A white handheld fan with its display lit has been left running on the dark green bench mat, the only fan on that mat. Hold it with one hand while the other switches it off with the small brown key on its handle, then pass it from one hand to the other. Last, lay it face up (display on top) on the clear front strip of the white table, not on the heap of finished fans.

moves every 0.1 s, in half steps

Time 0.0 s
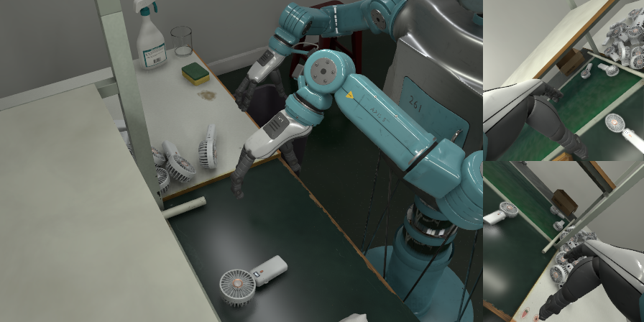C544 R506704522500600500411500454096t515488623i521606624m504606625e562686590 L506661408500600500589500546096t515512623i521394624m504394625e582638377

Lm500501500
R498504491498494501500 L501514504498506501500t500494501i500506501m500506500
R498508478497484503500 L502534509494514502500t500489501i500511501m500512500
R498514466495476504500 L501554514490524500500t500489501i500512501m500512500
R496518457492470506500 L501568517488530502500t500488500i500512500m500512500
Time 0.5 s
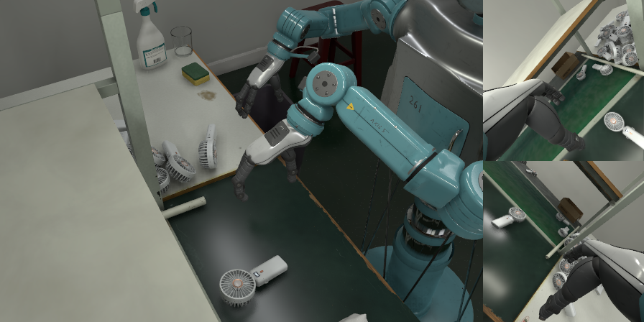C544 R506707516498600498418497443096t515488623i521606624m504606625e561686589 L506669410499600495594503535080t515501624i521406626m504406625e583642375

R495520453491466508500 L502576519487532503500t500497500i500501500m500501500
R495520450491464508500 L504578520487534503500t500488501i500507501m500504500
R495518450493464508500 L504578520487534503500t500497500i500502500m500503500
R495518453493464508500 L504580520487534503500t500496500m500505500e512536490
R495520453491464508500 L502578522487534503500t500499499i500501499m500505500e512532493
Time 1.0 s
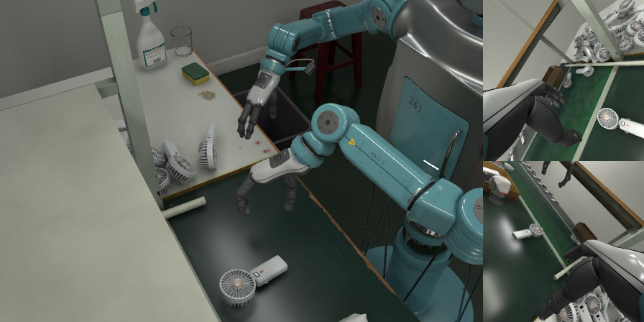C544 R504712503493599490441488420096t515488623i521606624m504606625e557687587 L506690414492598484600508504065t515493625i521412626m504412625e586653372

R494520451491464508500 L502578519487534503500t500498500m500501500e512534496
R494520451492464506500 L504578520487534503500t501481498i500512499m500507499e512536496
R494520451492464506500 L504580520487534503500t500499500i500501500m500501500
R495520450491464508500 L504578520487532503500t499504500i500499500
R495520450491464508500 L502576519487532503500
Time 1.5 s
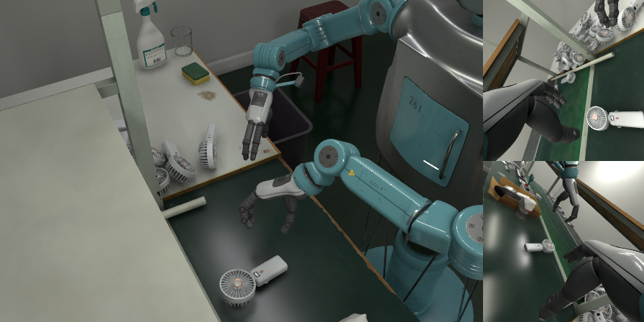C544 R502717489492598480471478407096t515488623i521606624m504606625e551690581 L507710420483595475596509473058t515489624i521416625m504415625e588663371

R495520453492466506500 L504578517487534503500t500505500
R494520451492466506500 L504578517488534502500
R494520451492464506500 L504578520488534502500e503526507
R495520453493464508500 L504578520487534503500e500524510
R495518455493466508500 L504578520487534503500e500524513
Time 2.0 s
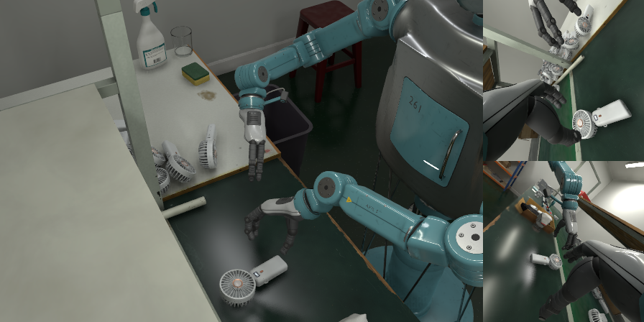C544 R501722476494596471504472404096t515488623i521606624m504606625e543695569 L508731424473592471582506443062t515492624i521415625m504415625e590671373

R494516458492470506500 L504578517487534503500e500526516
R495514465494474505500 L504578517487532503500e498524517
R497512471495480504500 L504574517488532504500
R496508480497486503500 L504564515490528503500
R499506486497490503500 L503548510491522502500
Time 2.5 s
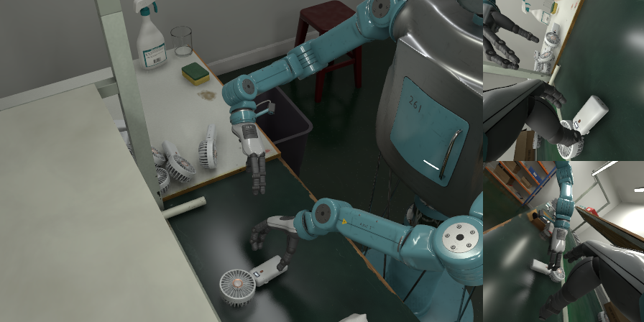C544 R500725468497594466523468408096t515488623i521606624m504606625e539698559 L508749429462587470563501422062t515492624i521415625m504415625e589677378

R499504493498494501500 L502530509496512501500
hold
R499500498
L500500500
hold
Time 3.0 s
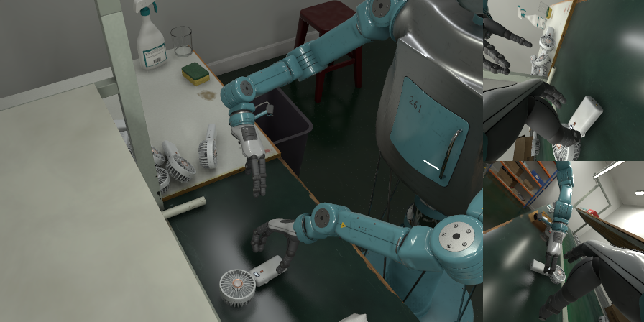C544 R500726468497594466525467409096t515488623i521606624m504606625e538698557 L508752429460587470561500420062t515492624i521415625m504415625e588679379

Rt501500500i500501500
Rt520512503i501507497m500504500
Rt550542495i502517492m500514497
Rt559572477i504532479m500534488 L500500500500502500500
Rt535589458i504530478m500534485
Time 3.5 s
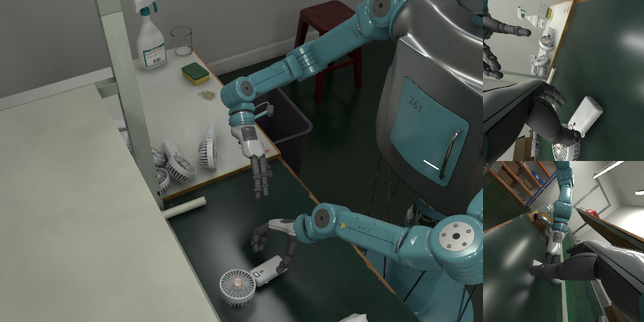C544 R500726468497594466525467409076t574538613i524627613m504631619e538699557 L508752429460587471560500420062t515492624i521415625m504415625e588678379

Rt495579455m500529482
Rt478549471i502509491m500514489
Rt482521488i501504496m500508493
Rt496501501i497490509m500493506
Rt495486509i491460524m500452522
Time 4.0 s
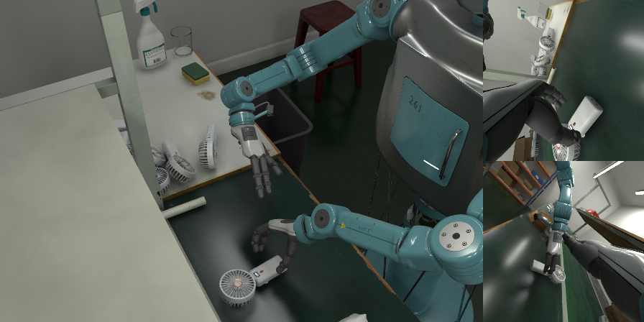C544 R500726468497594466525467409026t560599578i524634607m504646610e538699557 L508752429460587471560500420062t515492624i521415625m504415625e588678379

Rt487472512i492427525m501407504
Rt475460507i496423512m502406465
Rt468457495i499449500m502442452
Rt476469492
Rt488484495i500491498
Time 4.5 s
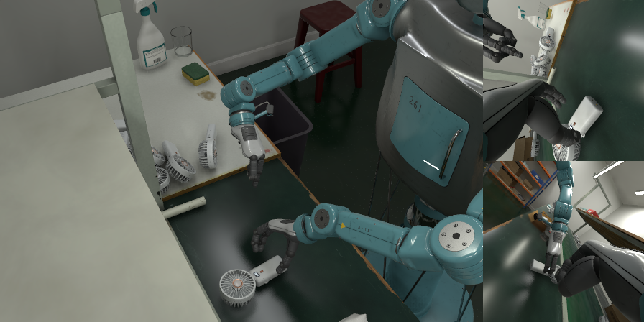C544 R500726468497594466525467409000t526548583i517552626m506544579e538699557 L508752429460587471560500420062t515492624i521415625m504415625e588678379

Rt493497496i500497499m500499494
Rt497498498 L500504500
Rm500500497 L499520498
L495538497
Ri500499500 L493544495500498500500
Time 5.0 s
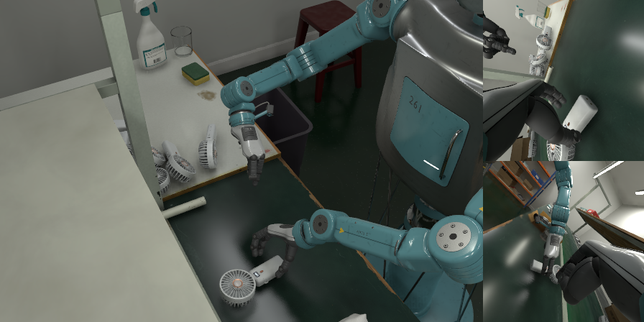C544 R500726468497594466525467409000t522545580i517549625m506543575e538699557 L507757429460587471560500420062t515492624i521415625m504415625e588681381

L493540495t500496500i500504500m500503500
L496530498t500495500i500505500m500505500
L499520498t500495500i500505500m500505500
L500510500t500495500i500505500m500505500
Lt500496500i500505500m500505500
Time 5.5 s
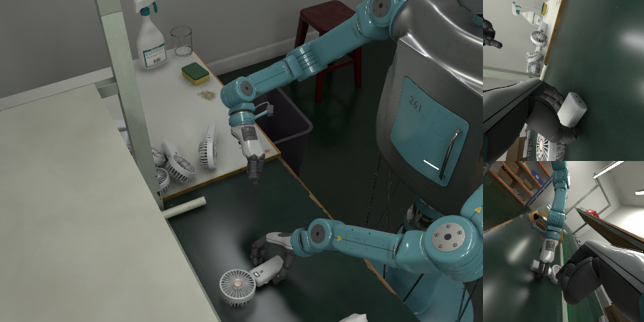C544 R500726468497594466525467409000t522545580i517548625m506544575e538699557 L507763428460587470561500420050t515486624i521421625m504421625e589685385

Lt500496500i500505500m500505500
Lt500501500i500505500m500505500
Li500505500m500505500
Li500505500m500505500
Li500505500m500505500
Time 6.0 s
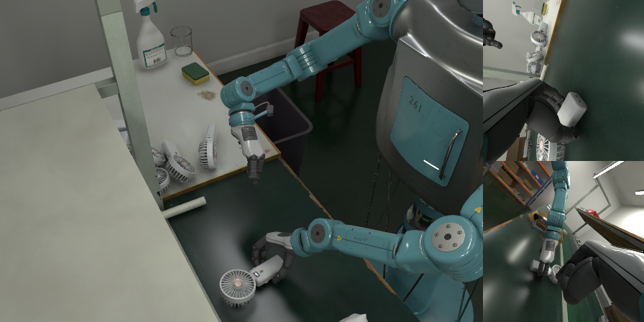C544 R500726468497594466525467409000t522545580i517548625m506544575e538699557 L507763428460587470561500420043t515486624i521429625m504428625e589685385

Li500505500m500505500
Li500505500m500499500
Lt500490499i500504499m500502499
Lt502474495i500512496m500507497
Lt503461489i499521493m500513496
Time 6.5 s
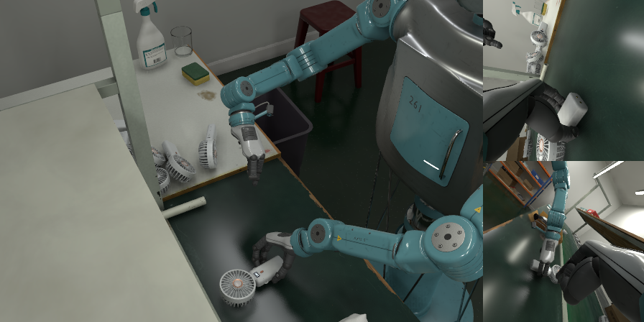C544 R500726468497594466525467409000t522545580i517548625m506544575e538699557 L507763428460587470561500420038t516484624i521432625m504430625e589685385

Lt503460487i499524491m500514495
Lt503460487i499526491m500515495
Li499526490
L500500500
Lt503459486
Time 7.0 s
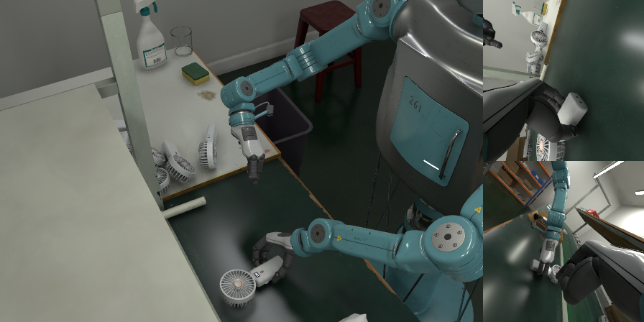C544 R500726468497594466525467409000t522545580i517548625m506544575e538699557 L507763428460587470561500420036t515483624i522433625m504431625e589685385

R501500494 L500490500
R501502486500500497500 L500478500
R501506476501500494500 L499460506
R502508468502500493500 L500444513
R501508460504500492500 L501442520500510500500e485454484
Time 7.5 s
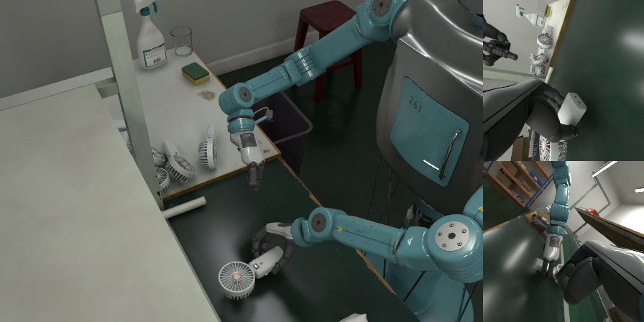C544 R500727462501594466524467409000t522545580i517548625m506544575e537699553 L507754430460587471560500420036t515483624i522432625m504431625e588681382

R503508456502500490500 L503454523500524500500
R503508456502500490500 L504466527500534500500
R504508461502500490500 L504474533500536500500
R501508466501500492500 L502478534500534500500
R502506470502500493500 L504482533500532500500
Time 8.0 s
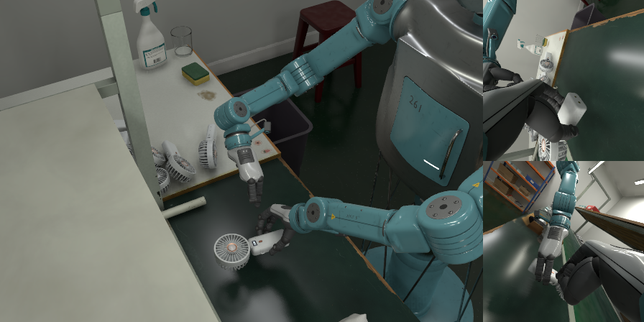C544 R501729452510594468521467408000t522545580i517548625m506544575e534700542 L507746439453587484534500406036t515483624i522432625m504431625e581666382

R503504475501500494500 L503486529500528500500
R502504480502500496500 L502490522499520498500
R500504484500500497500 L500492513499512498500
R498502488500500497500 L501496504500504500500
hold
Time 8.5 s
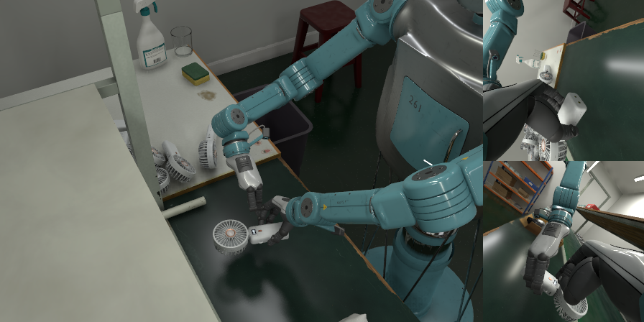C544 R501730447513594469520467408000t522545580i517548625m506544575e533700537 L508744443452587489522500402036t515483624i522432625m504431625e575655388

hold
R500500500
hold
hold
R504510492502500499500
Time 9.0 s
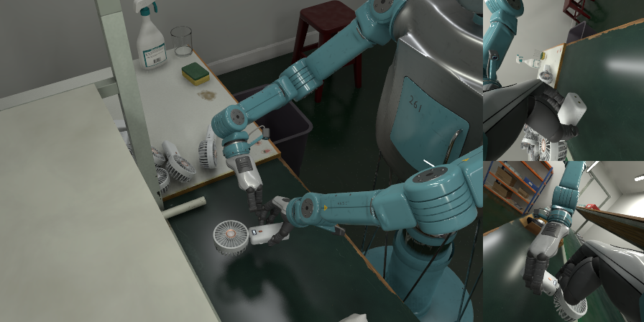C544 R501730447513594469520467408000t522545580i517548625m506544575e533700537 L508744443452587489522500402036t515483624i522432625m504431625e575655388

R505518483502500496500
R505524478501500494500
R502524477
R501524486500502497500
R501522492
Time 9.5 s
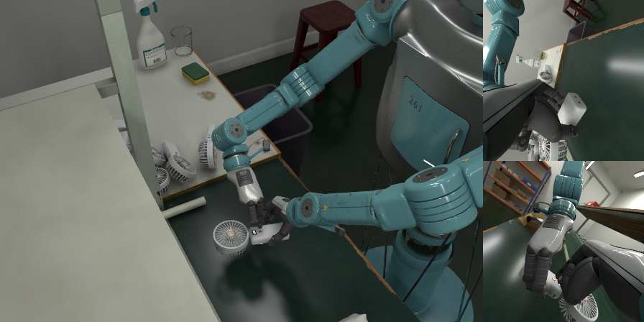C544 R502736442517594470518467407000t522545580i517548625m506544575e533701531 L508744443452587489522500402036t515483624i522432625m504431625e575655388

R500526497500500500500
R502526499
R503518500
R501504502
R501478502
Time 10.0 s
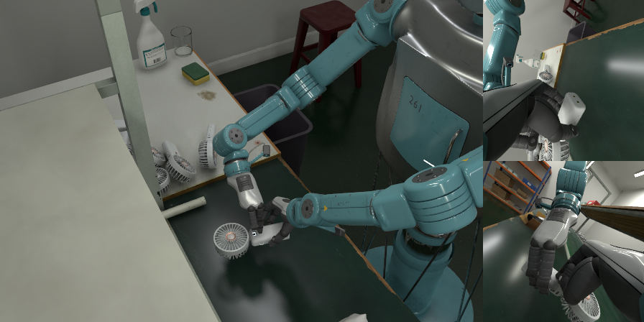C544 R502739442516594469518467408000t522545580i517548625m506544575e534702530 L508745443452587489522500402036t516483624i522432625m504431625e575655388

R501454502i500499500
R500458500
R500478500
R500492500
hold
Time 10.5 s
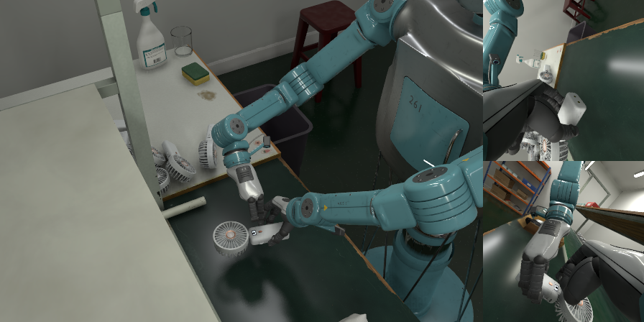C544 R502732442516594470518467407000t522545580i517547624m506544575e533700532 L508744443452587489522500402036t516483624i522432625m504431625e575655388

hold
hold
R499512498
R499522498502498499500
R500524500 Lm501515494
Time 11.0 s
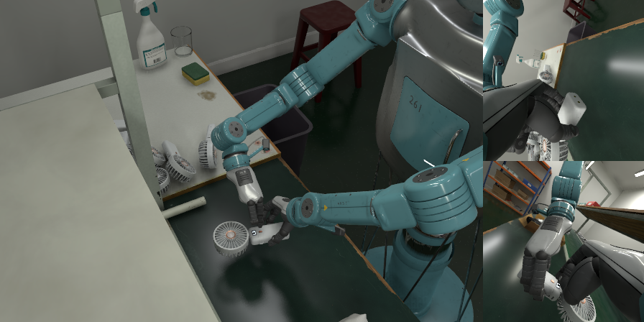C544 R502735442517594470519467407000t522545580i517547624m506544575e533700531 L508744443452587489522500402036t516483624i522432625m504431625e575655388

R500522500
R502526499
R502526499
R500518500
R498504501
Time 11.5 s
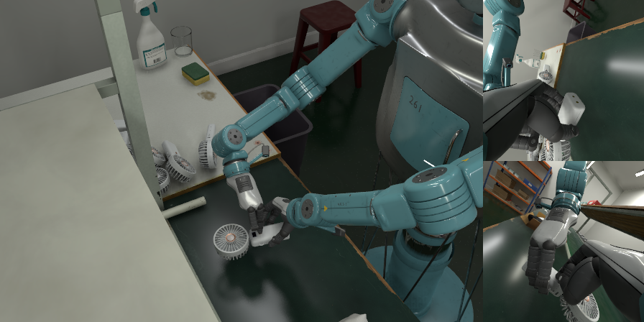C544 R502740442517594470519467408000t522545580i517547624m506544575e534701529 L508745443452587489522500402036t516483624i522433625m504431625e575655388

R498478501
R497454500501500502500
R492450496503502510500i500501500
R487462493505502519500
R484478493507504528500
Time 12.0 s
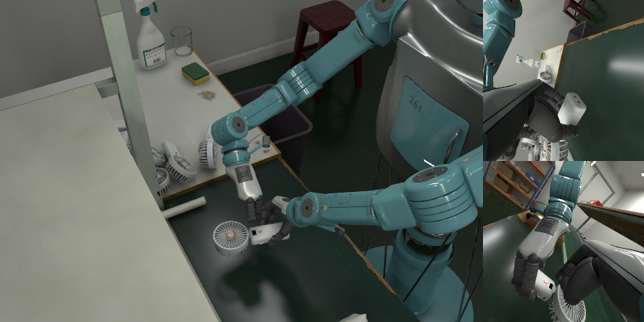C544 R499731441508596473521472406000t522545580i517548624m506544575e532699531 L508744443452587489522500402036t516483624i522433625m504431625e575655388

R484488493507504531500i500499500
R487498493510504531500i500498499
R485500491511504532500i500499500
R484502490511504532500i500501500
R481500489508504532500i500501500
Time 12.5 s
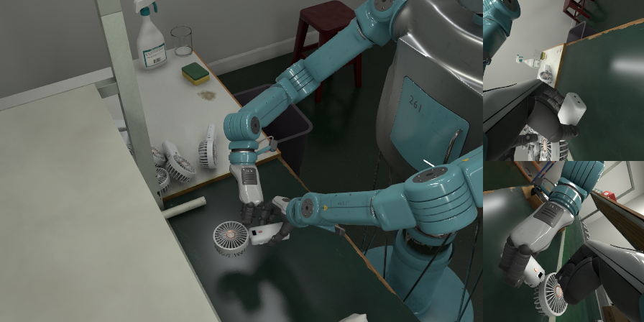C544 R494730439479596482523487404000t522545580i517547624m506544575e530698531 L508744443452587489522500402036t516483624i522433625m504431625e575655388

R482500491508504532500
R482502491508504532500i500502501
R484502493507502528500i500502501
R487502493508502522500
R493500495504502512500
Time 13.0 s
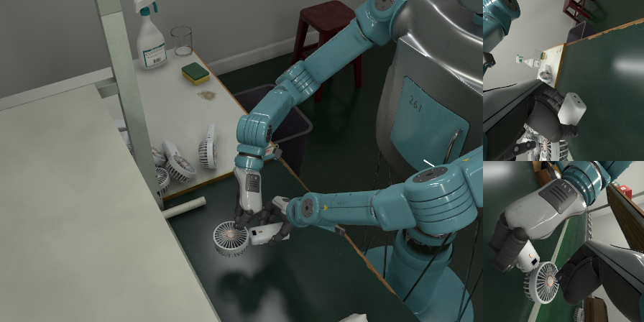C544 R489731437456589490522500402000t522544580i518548625m506544575e530697530 L508744443452587489522500402036t516483624i522433625m504431625e575655388

hold
hold
hold
Rt499500502i499503501
Rt499498518i498517504m500501511
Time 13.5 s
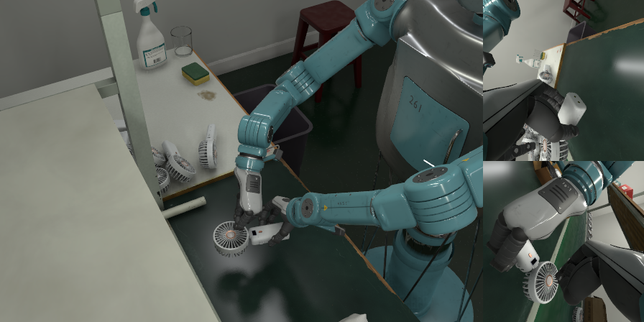C544 R489730437456589490522500402000t521545581i517549625m506543575e530697529 L508744443452587489522500402036t516483624i522433625m504431625e575655388

Rt496481538i500533504m499510531
Rt495457541i501549500m498538547
Rt495447525i503538497m498559538
Rt498462508i504525497m499553519
Rt499481499i503514497m500529503
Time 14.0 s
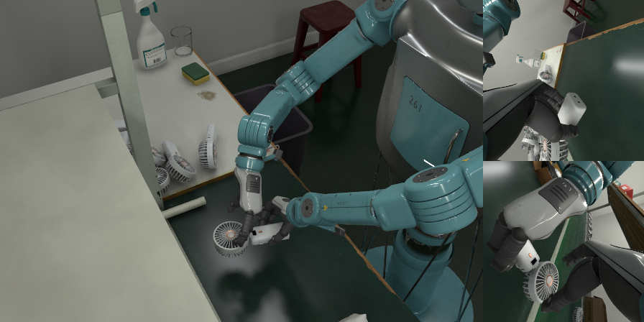C544 R489730437456589490522500402092t515493624i520599626m504601626e530697529 L508744443452587489522500402036t516483624i522433625m504431625e575655388

Rt500492498i502509497m500511499
hold
hold
R497514500
R496526501
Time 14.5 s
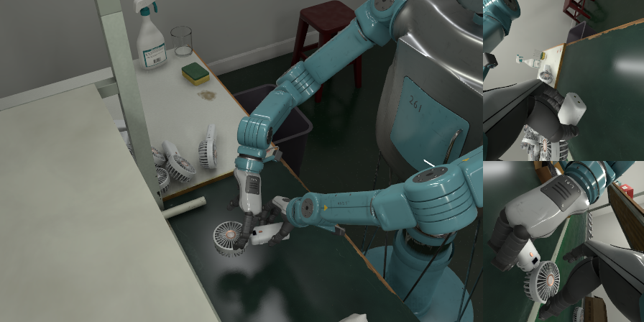C544 R488732437456589490522500402096t515488623i521601626m504607625e530698529 L508744443452587489522500402036t516483624i522433625m504431625e575655388

R494536499498500501500
R494538499
R494534499
R494528499500502500500t500508502i501500500m500497500
R497522500t500510502i500498500m500495500
